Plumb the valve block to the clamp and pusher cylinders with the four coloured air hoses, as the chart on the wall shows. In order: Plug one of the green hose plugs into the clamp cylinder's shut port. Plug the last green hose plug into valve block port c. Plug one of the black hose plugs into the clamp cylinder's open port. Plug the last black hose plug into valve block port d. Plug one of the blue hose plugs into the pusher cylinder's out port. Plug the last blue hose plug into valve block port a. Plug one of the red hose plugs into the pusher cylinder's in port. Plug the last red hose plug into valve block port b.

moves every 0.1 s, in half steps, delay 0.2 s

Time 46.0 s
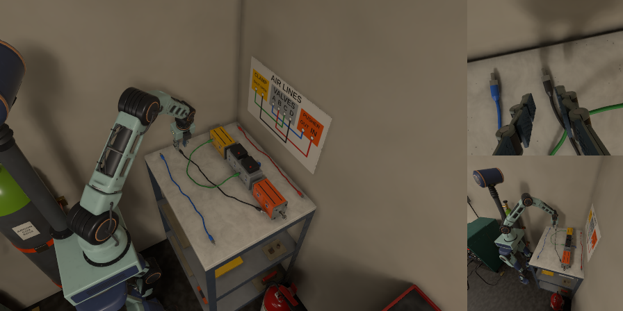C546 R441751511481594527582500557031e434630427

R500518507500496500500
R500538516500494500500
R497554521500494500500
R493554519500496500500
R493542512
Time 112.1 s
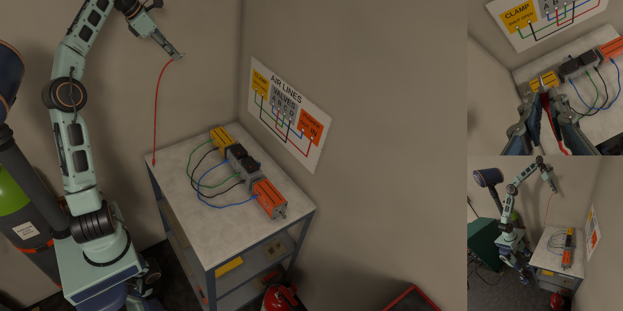C546 R449628502553583516531499405012e388616419

hold
hold
hold
hold
hold
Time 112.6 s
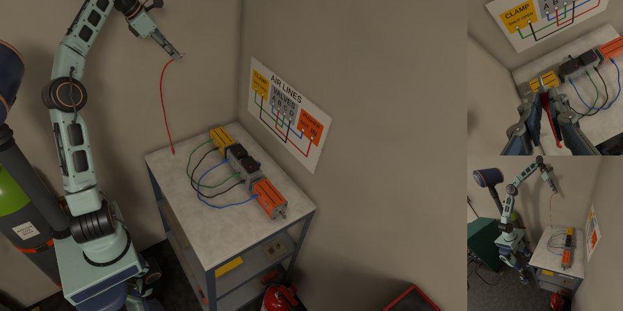C546 R449628502553583516531499405012e388616419

hold
hold
hold
hold
hold
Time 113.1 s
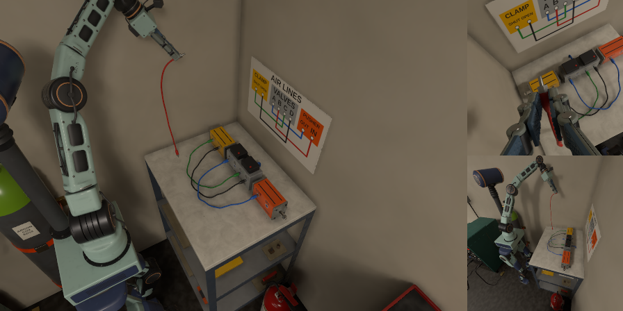C546 R449628502553583516531499405012e388616419

hold
hold
hold
hold
hold
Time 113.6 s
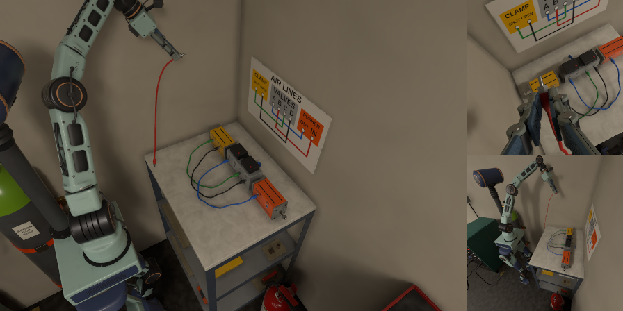C546 R449628502553583516531499405012e388616419

Re514494492
Re522490487
Re519490488
Re518492490
Re518492492
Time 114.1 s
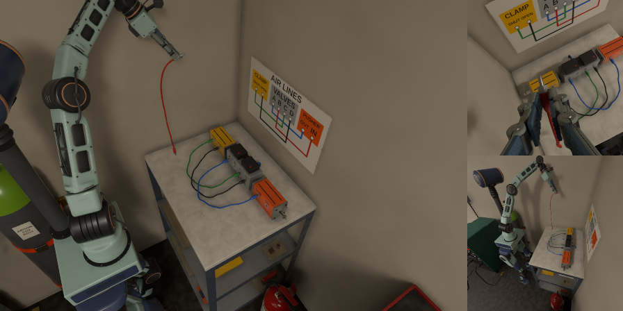C546 R449628502553583516530499405012e391614417

Re518494492
Re518494492
R498502499
R498516499e505490484
R500530500e504486477
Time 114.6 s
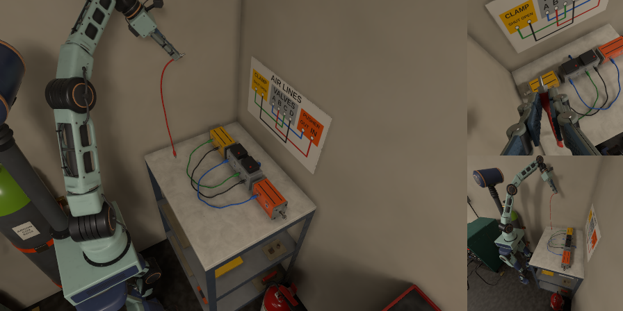C546 R449628502553583516530499405012e396613415

R500538500
R500540500
R497534501
R500524500
R500516500
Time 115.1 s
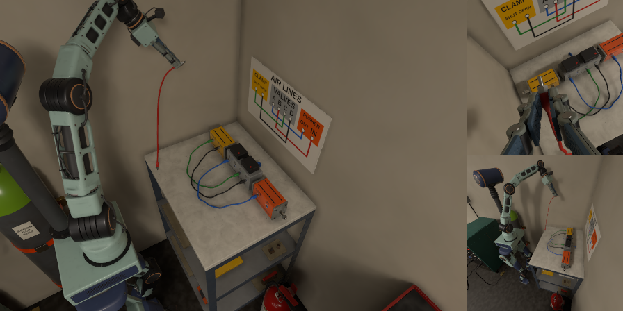C546 R449638502553583516530499405012e395609409

R500512500
R500512500
R500512500
R498510499
R498510499
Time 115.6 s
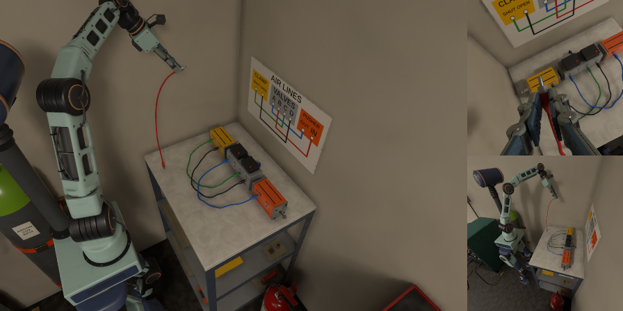C546 R449641502553583516530499405012e395609408

R500512500
R500512500
R500512500
R502514497
R515520483498506503500
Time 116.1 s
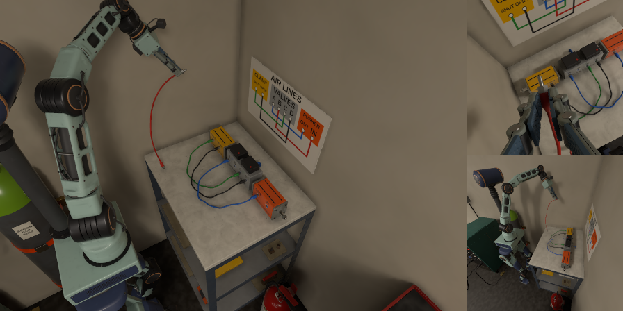C546 R449645502553583516530499405012e395608407

R529526466499516506500
R544540449498522508500
R553552438498524511500
R554558430498522511500
R551560423499516509500
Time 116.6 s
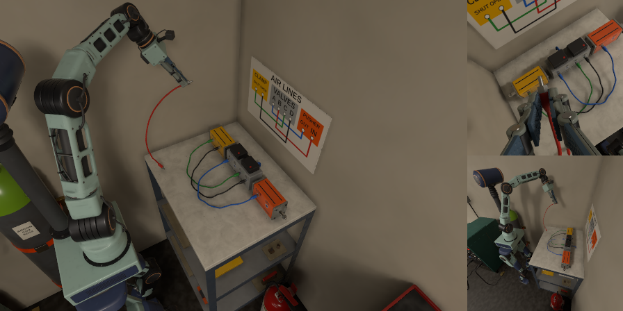C546 R458654492550586507516499401012e398606403

R545562420498510508500
R543564421499506506500
R542566418499504506500
R539564419500502507500
R539564419500502507500
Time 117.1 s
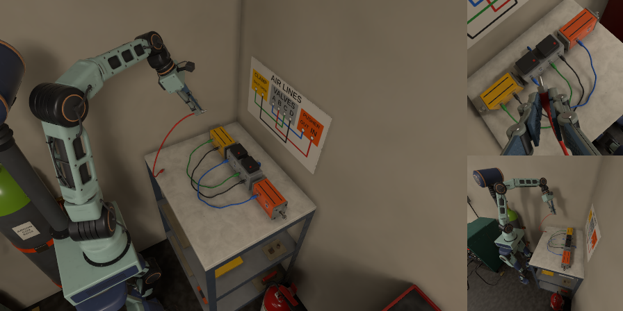C546 R471672470545590502507499400012e402602389

R540564421499502506500
R541566424499500506500
R544570426499498506500
R548572431499494506500
R551574437499490506500
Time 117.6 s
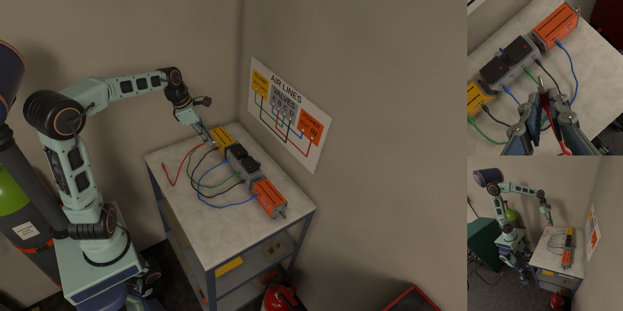C546 R482690449539592502507499400012e405601380

R554580441500486507500
R556582445499484509500
R555580447498484508500
R557580448499484506500
R557580448499484506500
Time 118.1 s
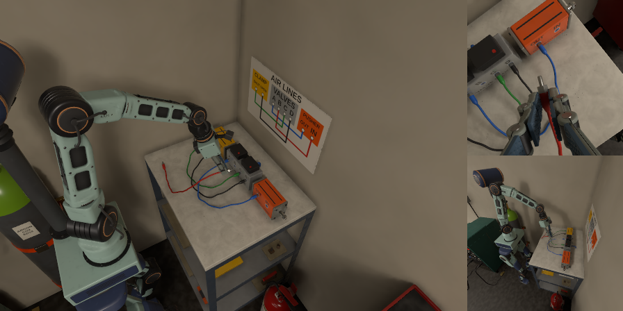C546 R497712433531595505519499402012e410602388

R556580449499482506500
R557582450499482506500
R557582455499480506500
R555584466497478505500
R556584480498476503500e591548515
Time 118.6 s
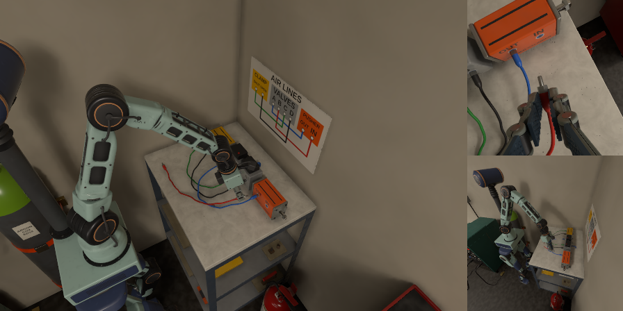C546 R512734419523597508535500406012e430610398

R555576505500476500500e581550513
R549556522501480498500
R542532527
R531512523501496498500
R515502514
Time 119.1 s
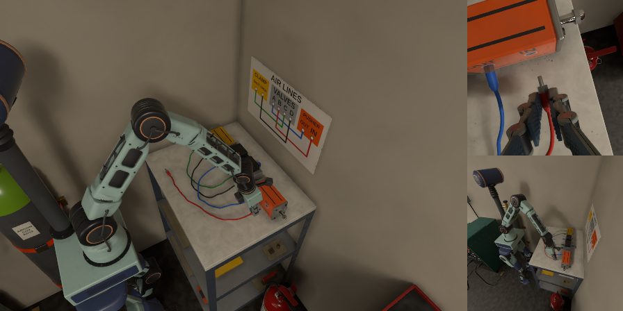C546 R526752420520597511551500414012e450622402

hold
hold
R500500500
R502500501
R507500504
R510500506
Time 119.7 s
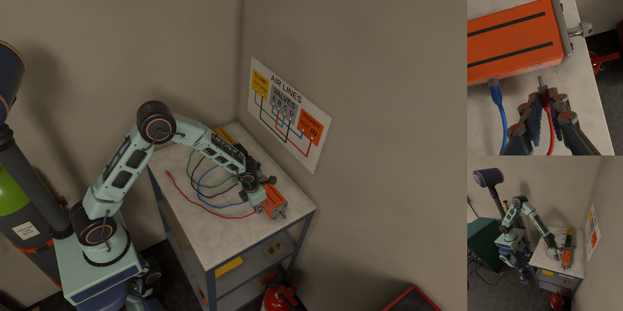C546 R528752422520597512551500414012e451624403

R512500507
R512500507
R510500506
R509500505
R507500504
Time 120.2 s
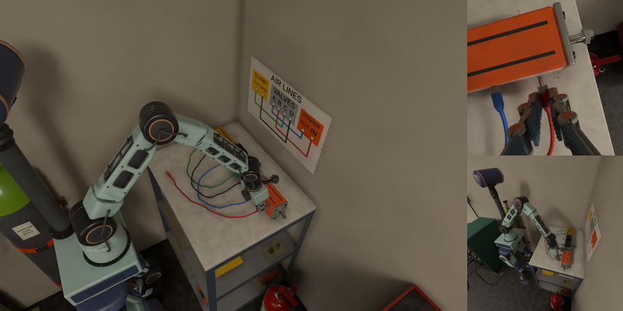C546 R531752423520597512551500414012e452626404

R508500502
R508500502
hold
hold
hold
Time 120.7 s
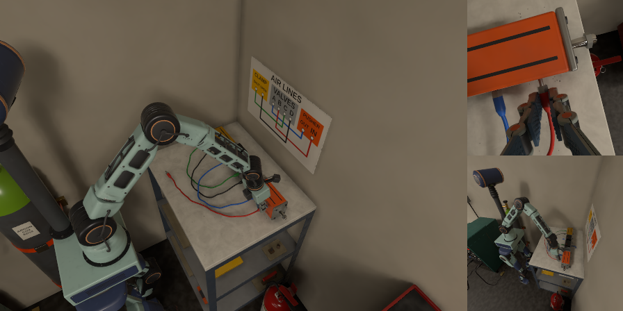C546 R532753424520597512551500414012e453626404

R510500503
R514500508
R517500510
R515500509502500497500
R517500510
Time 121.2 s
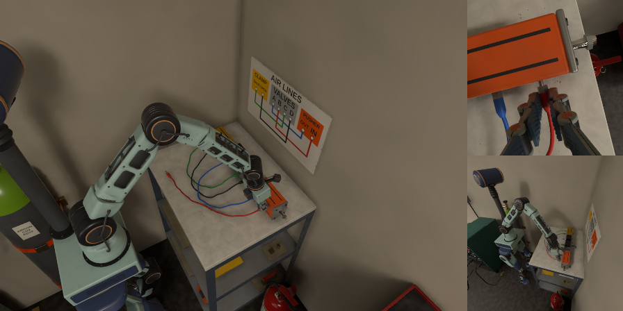C546 R533753424519597511551500414012e453627405

R521500512
R524500514
R527500516
R526500515503500495500
R529500517
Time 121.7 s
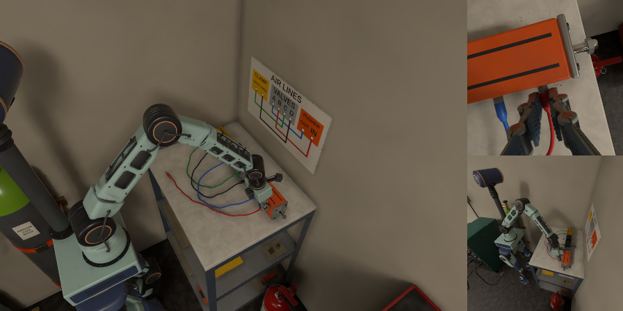C546 R534753425518598511551500414012e455628406

R503504502500500500500
hold
hold
hold
hold
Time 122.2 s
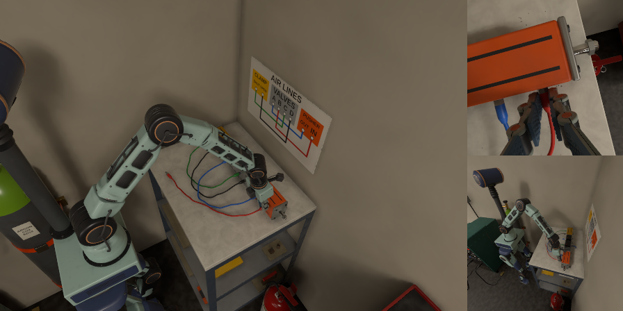C546 R534753425518598511551500414012e455628406

hold
R500504500
R497504498
hold
hold
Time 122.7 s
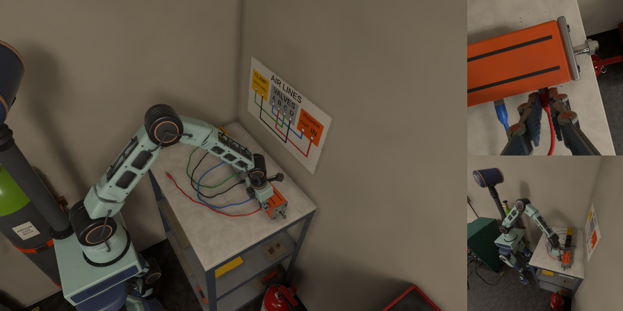C546 R534753425518598511551500414012e454628405

hold
R497504498499500502519
hold
hold
hold
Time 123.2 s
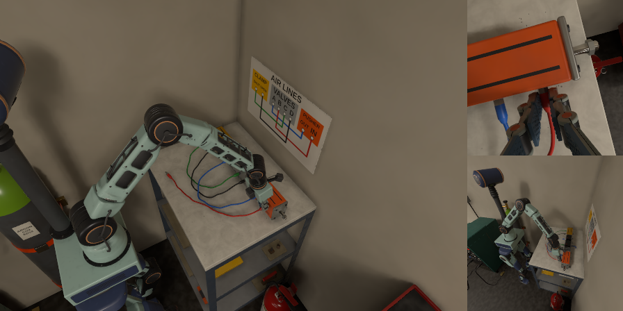C546 R534753425518598511551500414019e454628405

R500498500
hold
R495490497
R487474495
R467458497500492500500
